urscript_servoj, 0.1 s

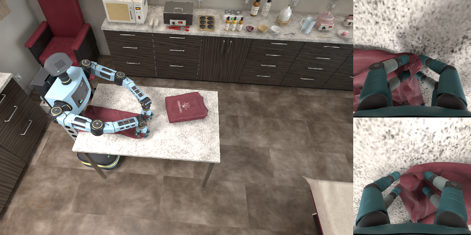R joints 77 10 -93 46 -93 81 36, 576 -102 18, -9 0 -100, -100 0 9, 46, tips 18 -31 131, 19 31 131, -19 31 131, -19 -32 130. L joints 73 6 -83 43 -102 84 38, 570 71 15, -9 -1 -100, 100 0 -9, 14, tips 19 18 127, 19 -12 125, -19 -11 125, -19 12 126. Torso joints 683. Base. Camera 984 -905 1540, -8 55 -83, 99 16 1
servoj([1.3465, 0.1718, -1.6270, 0.7942, -1.6173, 1.4189, 0.6338]) # right
rq_move(150) # right
set_thumb([0.018, -0.031, 0.131]) # right
set_index([0.019, 0.031, 0.131]) # right
set_middle([-0.019, 0.031, 0.131]) # right
set_ring([-0.019, -0.032, 0.130]) # right
servoj([1.2684, 0.0968, -1.4562, 0.7554, -1.7844, 1.4711, 0.6582]) # left
rq_move(223) # left
set_thumb([0.019, 0.018, 0.127]) # left
set_index([0.019, -0.012, 0.125]) # left
set_middle([-0.019, -0.011, 0.125]) # left
set_ring([-0.019, 0.012, 0.126]) # left
set_torso([0.683])
set_base([0.000, 0.000, 0.0000])

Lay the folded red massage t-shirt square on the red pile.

servoj([1.3434, 0.2001, -1.6305, 0.8506, -1.6212, 1.4147, 0.6621]) # right
rq_move(168) # right
set_thumb([0.018, -0.027, 0.131]) # right
set_index([0.019, 0.027, 0.131]) # right
set_middle([-0.019, 0.027, 0.131]) # right
set_ring([-0.019, -0.028, 0.131]) # right
servoj([1.2626, 0.1249, -1.4575, 0.8122, -1.7853, 1.4744, 0.6868]) # left
rq_move(255) # left
set_thumb([0.019, 0.009, 0.126]) # left
set_index([0.019, -0.001, 0.123]) # left
set_middle([-0.019, -0.001, 0.123]) # left
set_ring([-0.019, 0.001, 0.123]) # left
